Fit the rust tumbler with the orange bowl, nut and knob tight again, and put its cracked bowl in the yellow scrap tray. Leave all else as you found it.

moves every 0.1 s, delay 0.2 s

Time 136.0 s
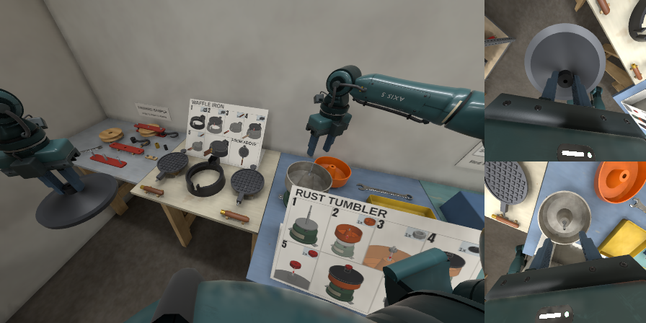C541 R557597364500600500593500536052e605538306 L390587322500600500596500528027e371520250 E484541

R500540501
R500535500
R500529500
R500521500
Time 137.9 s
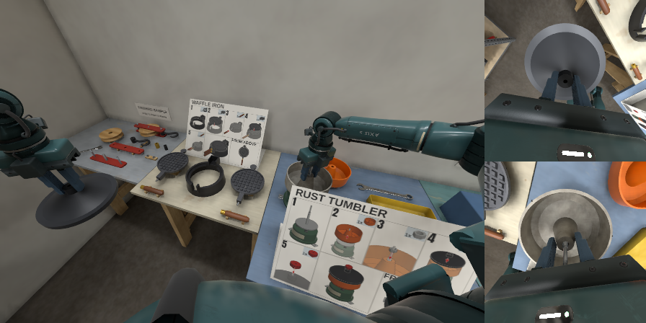C541 R556619364500600500593500536037e603545308 L390587322500600500596500528027e371520250 E484541

R500477500
R500470500
R500467499
R500463499
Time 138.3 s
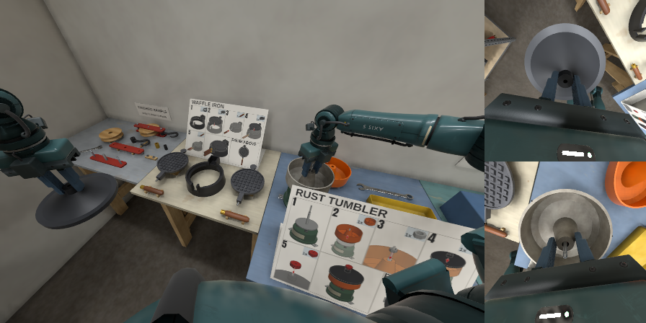C541 R556609364500600500593500536037e604542307 L390587322500600500596500528027e371520250 E484541

R500461500
R499459500500499501500
R500458500
R506464498500501500500
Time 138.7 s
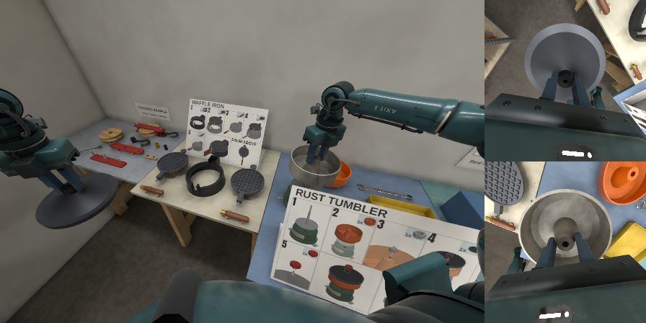C541 R556594364500600500593500536037e605538306 L390587322500600500596500528027e371520250 E484541

R514474495500503500500
R528485490500506500500
R540495486500508500500
R547500483499510500500
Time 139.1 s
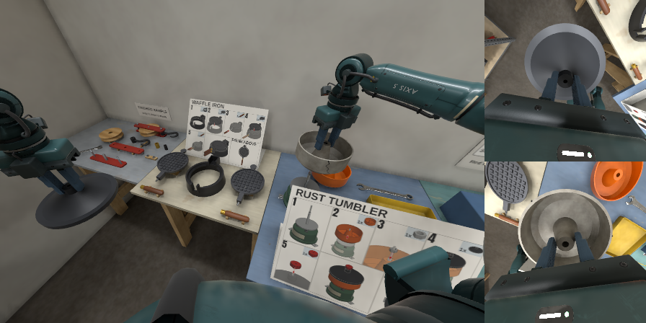C541 R563582362500600500595500532037e609536302 L390587322500600500596500528027e371520250 E484541

R549502482499510500500
R548508483500510500500
R547514483500511500500
R545520483500511500500
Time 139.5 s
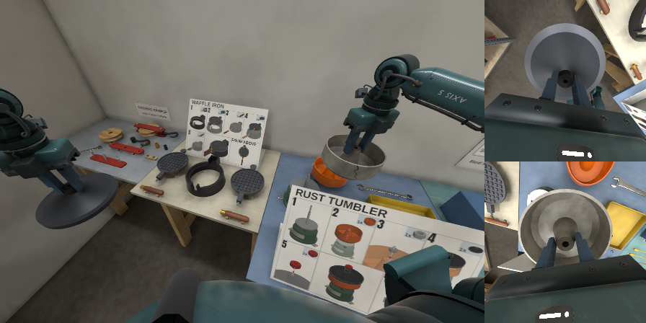C541 R584584354499600500598501517037e619539288 L390587322500600500596500528027e371520250 E484541

R544524484500510499500
R544525485500510499500
R543524485500511500500
R543525484500511500500
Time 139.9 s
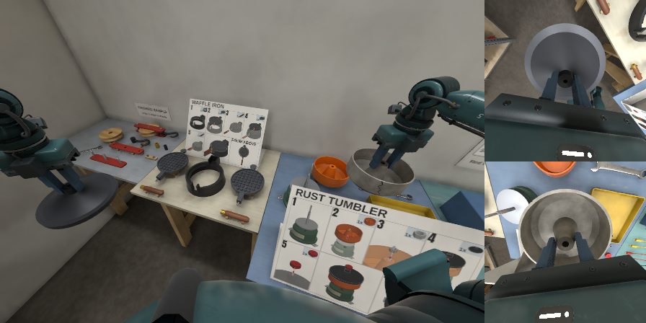C541 R604594347500600500600500501037e624543275 L390587322500600500596500528027e371520250 E484541

R544526484500510500500e504506480
R543525485500510500500e503506483
R543525485500510500500e502504486
R543526484500510500500e501502490
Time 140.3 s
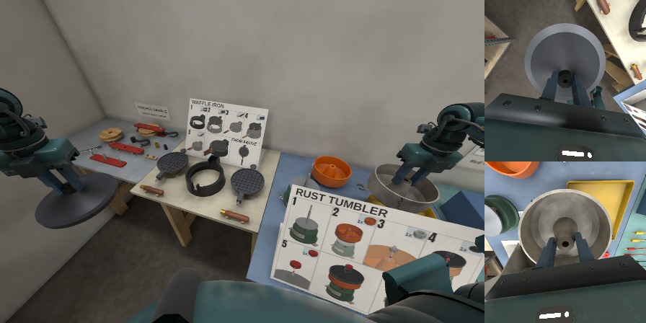C541 R625606340499600500599501483037e626544265 L390586322500600500596500528027e371520250 E484541

R541527485500510500500
R533533488500509499500
R525538491499506499500
R513532496
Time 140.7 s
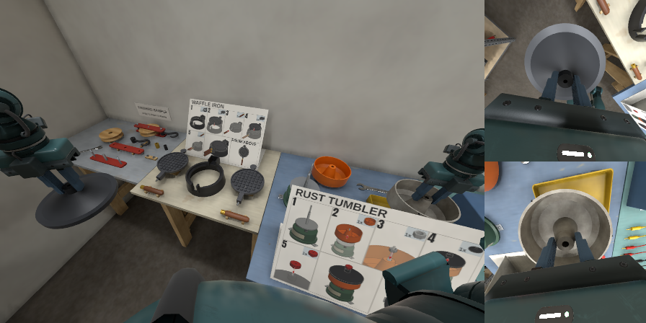C541 R640619335499600500596501470037e626545263 L390587322500600500596500528027e371520250 E484541

R504522499
R500512499
R500506500
R500502500
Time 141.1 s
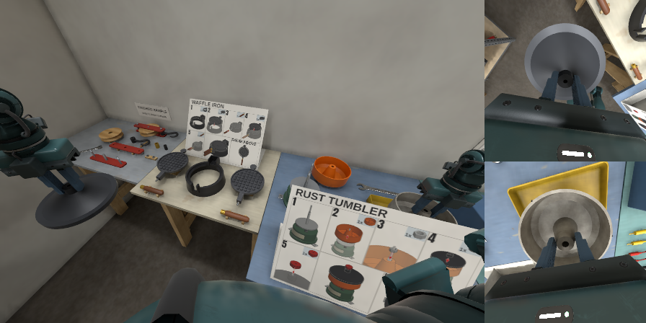C541 R644630333500600500595500469037e626545267 L390587322500600500596500528027e371520250 E484541

R500500500500501500500
hold
hold
hold
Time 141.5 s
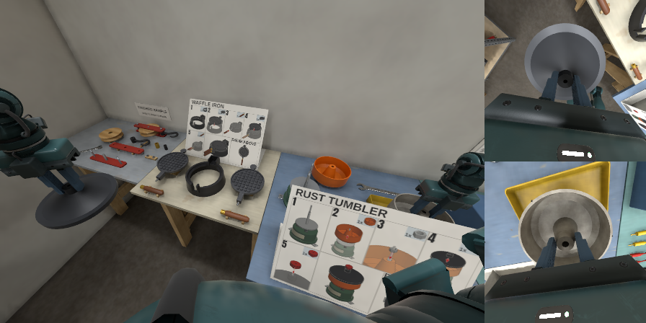C541 R644631333500600500595500468037e626545267 L390587322500600500596500528027e371520250 E484541

R500507500
R500516499
R500519499
R500518499
R500513500
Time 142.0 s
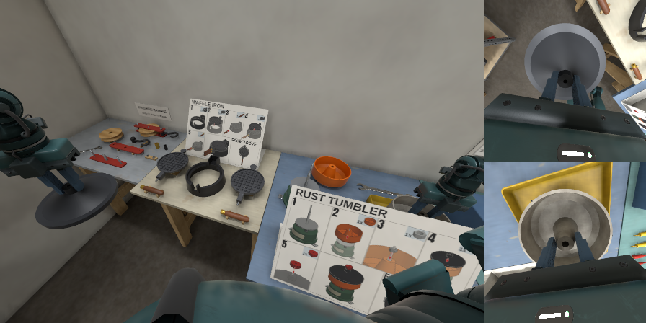C541 R644637333499600499595500468037e625545270 L390587322500600500596500528027e371520250 E484541

R500508500
R500505500
R500503500
R500502500
